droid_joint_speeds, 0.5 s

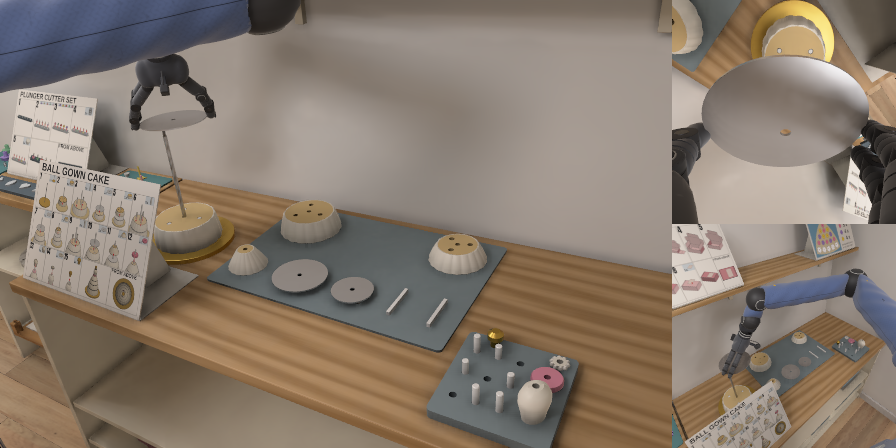R joints 94 38 -91 111 -66 -8 30, 797 -35 355, 30 33 -90, -67 74 5, 151, tips 0 -87 176, 15 88 178, -15 84 179. Torso joints 905. Base. Camera -149 -1113 788, 72 49 -49, 52 -85 -10

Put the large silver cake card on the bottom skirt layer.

[-0.03, -0.12, 0.01, -0.05, 0.01, -0.06, 0.05, 0.11, 0.000, 0.000, 0.000, 0.000, 0.000, 0.000, 0.000, 0.000, 0.000, -0.001, 0.000, 0.000, -0.002]
